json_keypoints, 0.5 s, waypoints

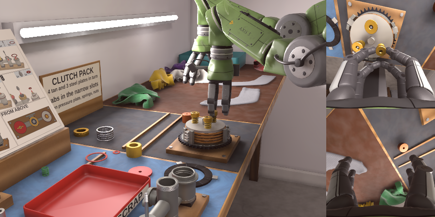R 416 -337 141, 0 0 -100, 63 78 0, 126, tips 18 -74 147, 18 74 146, -18 74 146, -18 -74 147. L 335 -80 103, 0 0 -100, -1 -100 0, 18, tips 19 17 147, 18 -17 146, -18 -5 142, -18 6 142. Base. Camera 247 833 391, 25 -92 -29, -96 -26 -1
{"right": {"points": [415.5, -336.9, 260.8, 369.7, -393.6, 140.7, 461.5, -280.0, 140.9], "thumb": [18.0, -74.5, 146.9], "index": [18.4, 74.2, 146.3], "middle": [-18.4, 73.8, 146.4], "ring": [-18.4, -74.0, 146.7]}, "left": {"points": [335.3, -79.4, 222.7, 335.2, -98.7, 102.7, 335.7, -60.9, 102.6], "thumb": [18.7, 17.2, 146.6], "index": [18.4, -16.6, 146.3], "middle": [-18.4, -5.3, 142.3], "ring": [-18.4, 6.0, 142.3]}, "base": [0.0, 0.0, 0.000]}

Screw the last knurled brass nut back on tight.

{"right": {"points": [415.3, -336.7, 260.9, 369.6, -393.6, 140.8, 461.4, -279.9, 140.9], "thumb": [18.0, -74.4, 146.9], "index": [18.4, 74.1, 146.4], "middle": [-18.4, 73.1, 147.0], "ring": [-18.4, -73.8, 146.9]}, "left": {"points": [337.2, -87.9, 222.9, 347.6, -107.7, 102.9, 326.7, -67.2, 103.0], "thumb": [18.8, 21.3, 146.7], "index": [18.4, -21.1, 146.6], "middle": [-18.4, -9.4, 142.7], "ring": [-18.4, 9.9, 142.9]}, "base": [0.0, 0.1, 0.000]}
